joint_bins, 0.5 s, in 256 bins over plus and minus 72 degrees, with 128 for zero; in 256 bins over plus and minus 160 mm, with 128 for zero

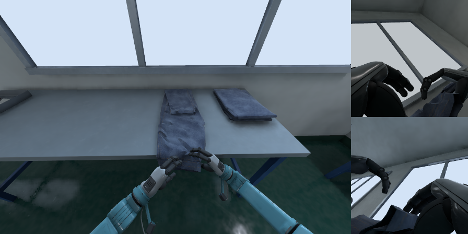R joints 20 28 -35 79 -12 58 45, 474 -77 14, 43 88 -18, 8 17 98, 35, tips 16 20 124, 21 70 125, 4 70 125. L joints 0 24 -36 114 -9 11 23, 415 -1 26, 62 -65 -44, -33 29 -90, 57, tips 15 -11 124, 21 -83 125, 4 -83 125. Torso joints 227. Base. Head 0 40. Camera 187 0 490, 77 0 -64, 0 -100 0

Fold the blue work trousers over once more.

132 129 125 125 127 130 134 81 128 130 128 128 128 128 128 128 128 128 128 128 128 128 128 128 152 128 128 128 128 128 128 128 128 128 128 128 128 128 128 128
